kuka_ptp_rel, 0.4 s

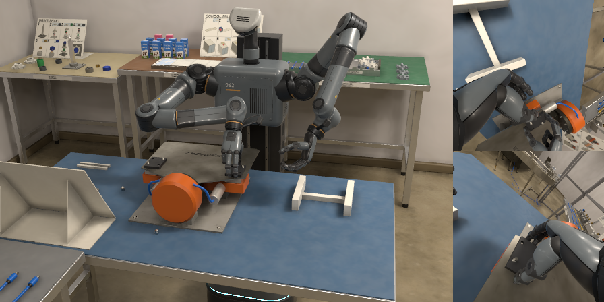R joints 64 39 -72 134 35 -102 98, 438 35 124, 2 1 -100, 100 3 2, 74, tips 17 -3 124, 27 88 125, 6 88 124, -14 43 56. L joints 5 147 -20 140 -145 -20 55, 416 209 172, 49 -86 -14, -15 -24 96, 34, tips 17 -22 124, 26 -72 125, 6 -72 124, -15 -72 121. Torso joints 587. Base. Camera 2114 516 990, -87 -27 -41, -28 96 -3

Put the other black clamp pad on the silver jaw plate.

R: PTP_REL {A1 0.05, A2 -0.03, A3 0.12, A4 -0.05, A5 0.11, A6 -0.03, A7 -0.06}
R: GRIP(81.0)
R: SET_thumb({thumb_x -2.2, thumb_y -30.1, thumb_z -0.4})
R: SET_index({index_x 1.0, index_y 16.0, index_z 0.5})
R: SET_middle({middle_x 0.0, middle_y 16.3, middle_z 1.7})
L: GRIP(34.1)
